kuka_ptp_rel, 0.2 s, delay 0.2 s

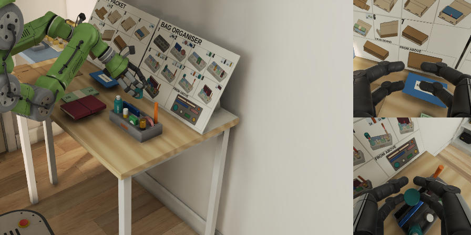R joints -33 -11 50 76 101 114 -71, 560 -85 137, 58 -41 -71, -57 -82 0, 7, tips 18 -13 143, 18 10 142, -18 20 146, -18 -22 146. L joints 0 -52 79 79 140 65 -81, 553 274 158, 76 31 -57, 38 -93 0, 24, tips 18 20 131, 18 -20 131, -18 -20 131, -18 20 131. Torso joints 641. Base. Camera -134 -1261 878, 50 69 -53, 83 -56 6

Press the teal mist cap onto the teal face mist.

R: PTP_REL {A1 -0.98, A2 -5.17, A3 1.08, A4 5.53, A5 4.56, A6 -2.86, A7 -4.24}
R: GRIP(7.0)
L: GRIP(23.6)
